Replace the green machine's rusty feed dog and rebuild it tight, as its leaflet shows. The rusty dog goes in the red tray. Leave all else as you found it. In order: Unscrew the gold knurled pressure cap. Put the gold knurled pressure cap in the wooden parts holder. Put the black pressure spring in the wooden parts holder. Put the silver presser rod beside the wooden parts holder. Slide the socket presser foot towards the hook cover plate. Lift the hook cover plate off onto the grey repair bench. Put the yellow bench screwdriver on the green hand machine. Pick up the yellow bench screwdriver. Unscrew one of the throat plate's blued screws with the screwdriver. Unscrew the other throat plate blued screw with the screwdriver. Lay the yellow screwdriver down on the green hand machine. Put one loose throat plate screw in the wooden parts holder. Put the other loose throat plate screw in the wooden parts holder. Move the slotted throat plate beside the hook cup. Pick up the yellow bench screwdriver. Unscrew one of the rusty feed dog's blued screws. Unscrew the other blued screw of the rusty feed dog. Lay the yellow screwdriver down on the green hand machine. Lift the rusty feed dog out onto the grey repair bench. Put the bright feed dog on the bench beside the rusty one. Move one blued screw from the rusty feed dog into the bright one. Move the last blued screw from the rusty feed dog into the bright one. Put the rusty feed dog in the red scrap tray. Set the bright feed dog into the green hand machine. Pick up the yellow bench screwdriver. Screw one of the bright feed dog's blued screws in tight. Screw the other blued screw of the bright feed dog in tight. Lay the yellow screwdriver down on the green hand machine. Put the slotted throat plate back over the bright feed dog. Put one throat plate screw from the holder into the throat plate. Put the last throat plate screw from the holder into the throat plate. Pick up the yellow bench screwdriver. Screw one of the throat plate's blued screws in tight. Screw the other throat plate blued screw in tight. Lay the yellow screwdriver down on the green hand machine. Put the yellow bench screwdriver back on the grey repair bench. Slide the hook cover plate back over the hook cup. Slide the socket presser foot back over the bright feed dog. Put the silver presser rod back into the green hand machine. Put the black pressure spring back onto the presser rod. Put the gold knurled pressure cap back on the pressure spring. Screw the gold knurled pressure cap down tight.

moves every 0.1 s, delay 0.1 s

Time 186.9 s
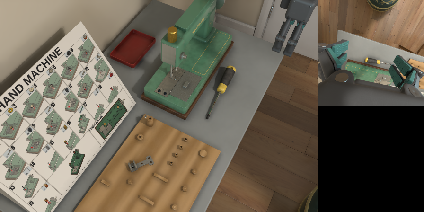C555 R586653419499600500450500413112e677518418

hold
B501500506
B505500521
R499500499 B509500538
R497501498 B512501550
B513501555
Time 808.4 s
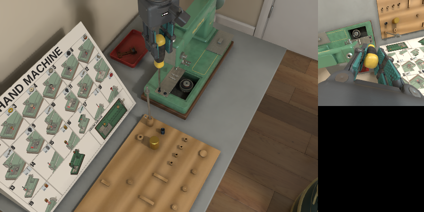C555 R498646406500600500412500452027e608586455

R500503500500519500500
R500503500500531500500
R500502500500540500500
R501502500500542500500
R500502500500541499500
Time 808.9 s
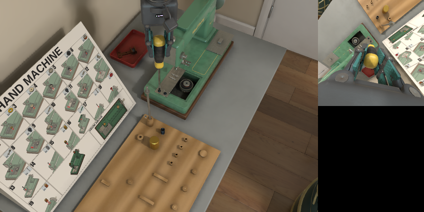C555 R499647406499600500401499511027e609583454

R499500500500494500500
hold
hold
hold
hold
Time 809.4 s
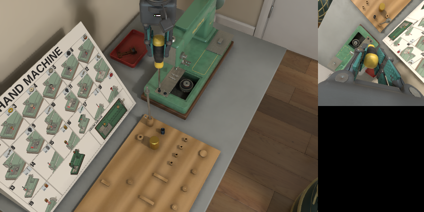C555 R498647406500600500400500506027e608583454

R500501499500508500500
R500502500500516500500
R500502500500519500500
R500502500500519500500
R500502499500519500500
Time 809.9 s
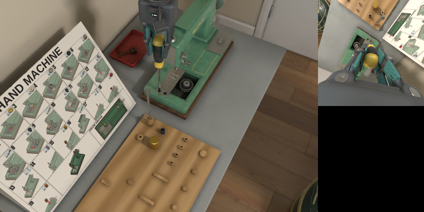C555 R498647406500600500405500531027e609582453

R500502499500520500500
R500502499500521500500
R500502500500520499500
R500502500500513500500
hold
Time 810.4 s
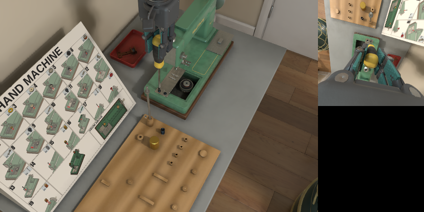C555 R498647406500600500419499559027e609580452

hold
hold
R500502500500509499500
R500502500500516499500e500495495
R500502500500518500500
R500502499500517500500
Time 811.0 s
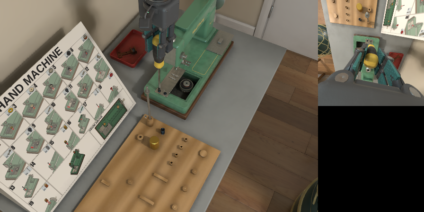C555 R498646406500600500428500570027e609578451

R500502500500512499500
hold
hold
R500502500500497500500
R500501500500492500500
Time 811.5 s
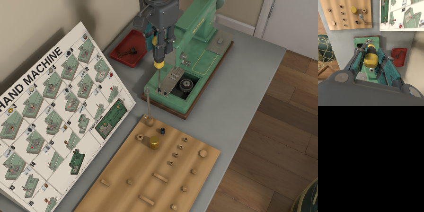C555 R499646406500600501436499577027e609578450

R500499500500494500500
R500497500
R500495500
R500494500
hold
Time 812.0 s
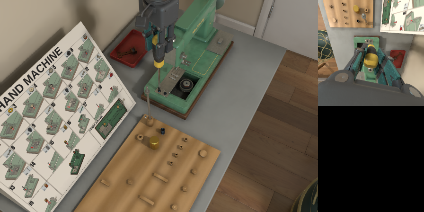C555 R498645406500600500432500573027e609578450

hold
hold
R506493498500499500500
R513486496500497500500
R527485493500494500500
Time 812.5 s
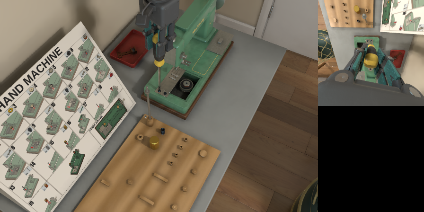C555 R500643406500600501431499572027e611575452

R539489491500492500500
R545493500501491501500
R546495512502492503500
R547497519503493504500
R546498522504493505500
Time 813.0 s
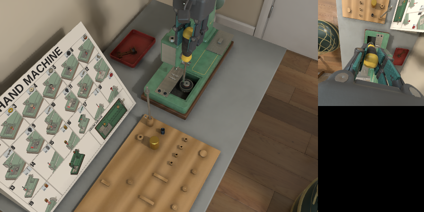C555 R522639407495600503421494561027e629564469

R544504522507494509500
R543510520510496514500
R542514519513497519500
R541517518515497522500
R534521515515498523500e532469494
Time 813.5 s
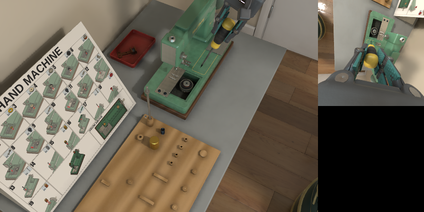C555 R546644418467592520422461549027e653552482

R527525513515499523500e520461472
R514528512515499522500e500466459
R501531510514500520500e477490467
R493536510513501521500
R489541510514501523500
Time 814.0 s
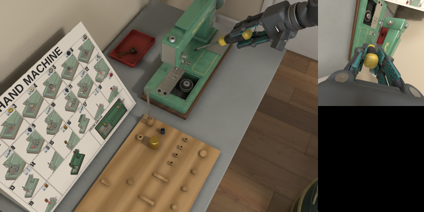C555 R555659425433562540446422531027e649544468

R488543507515500525500
R489544503515501525500
R491544501514501523500
R494538500511501518500
R497528499508501513500
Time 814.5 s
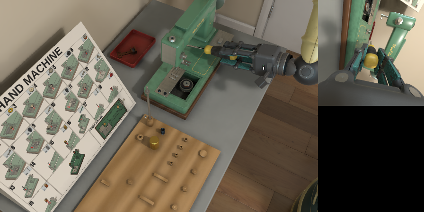C555 R550682428415517551485401508027e615571455

R499517499505501508500
R500510499502501503520
R500505500
R500501500
hold
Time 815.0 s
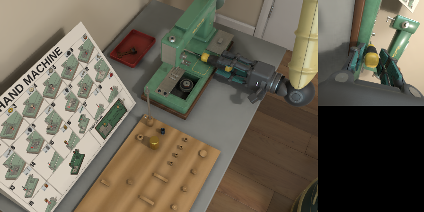C555 R549689428415506552495400503047e609579452

hold
hold
R510499494
R520498488
R527497483497501499500
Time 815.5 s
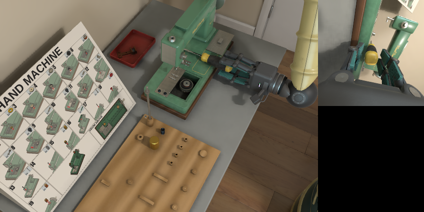C555 R554689425415506552495400503047e609579451

R528495483492503498504
R518491490482506495500
R507488497473509492500
R503486500469511491500
R502486499468511491500
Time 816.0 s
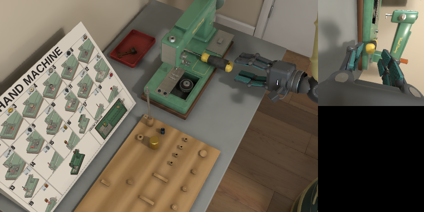C555 R562684421424535555487409540051e621576469

R501486499468512491500
R499487501468513491500
R496489503469515490504
R493490504471517489503
R490492506473520489500
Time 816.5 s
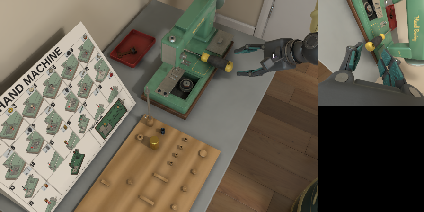C555 R561678421448576540493449586055e640578492

R487494507475522488500
R483496510476523487500
R481498511478524487504
R480499512480525486500
R480499512481525486503
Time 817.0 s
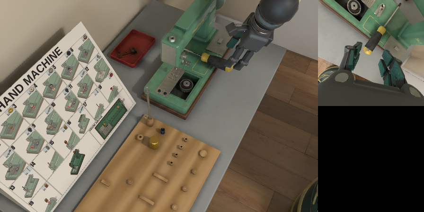C555 R553676427484597518528488595058e643586499

R482499510484521488500
R486499508487516491500e495518504
R493499503493509495500
R498500501
R500499499500500500500
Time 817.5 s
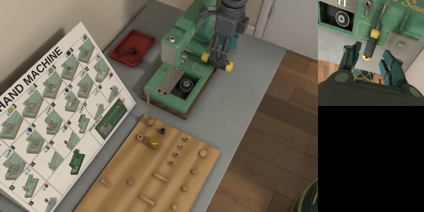C555 R547676430501600500550500586060e641593500

hold
R500501500500500500495
R501509498500501500500
R502516496500502500491
R502521496500502500500
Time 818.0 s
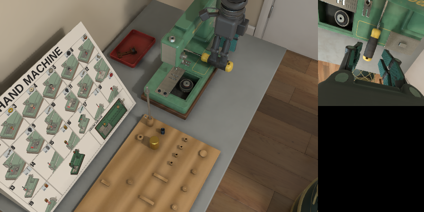C555 R547679429501600500552500586051e640595500

R502522497500502500500
R501519498
R500514499
R500507499
hold
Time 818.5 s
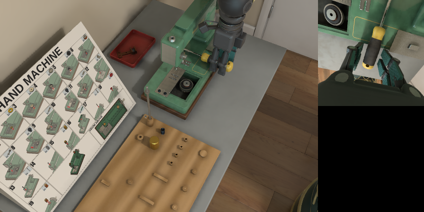C555 R547688429501600500553500585051e638598499

hold
R500500500500500500469
hold
hold
hold
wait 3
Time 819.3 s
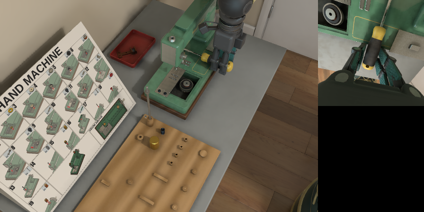C555 R547688429501600500553500585032e638598499

hold
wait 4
R506494496
R515489491500499500500
R527487484500497500500
R536489479500493500500e512494507
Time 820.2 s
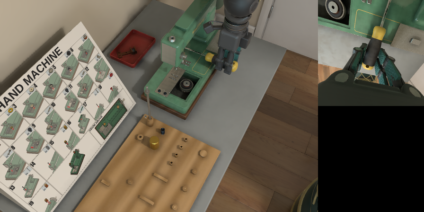C555 R554685425501600500551500586032e641595501

R532493482500483500500
R524496488500472499500
R515498493500467499500
R509499497500466500500
R504500500500465500500
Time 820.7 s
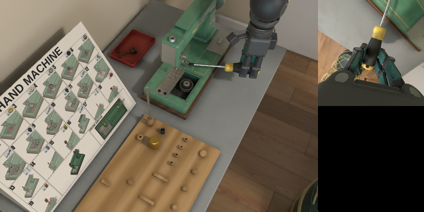C555 R566683419501600500503500600032e644595504

R500503502500465500500e500511504
R495507505500466500500
R491509507500466500500
R485511510500465501500
R482514511500466501500
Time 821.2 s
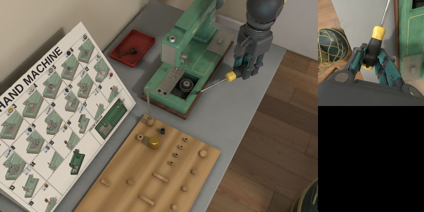C555 R562687422501600501440500580032e643601505

R480516512500466501500
R481518512500468501500
R488521508500480501500e495516500
R495522503500492501500e497514501
R499518501e497510500
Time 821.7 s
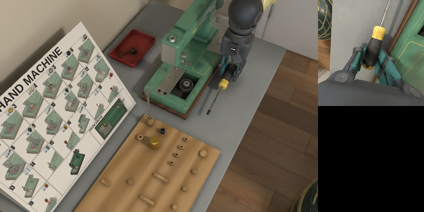C555 R554698427500600501411500545032e640609504

R500512500500499500518e498506500
R501506499e499503500
Re500500500
hold
hold
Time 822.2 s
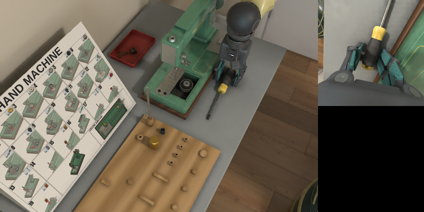C555 R555701427500600501410500544050e639610504

hold
hold
R500488500
R500475500500501501503
R501467503501508506503
R502465507502516512495e522483511
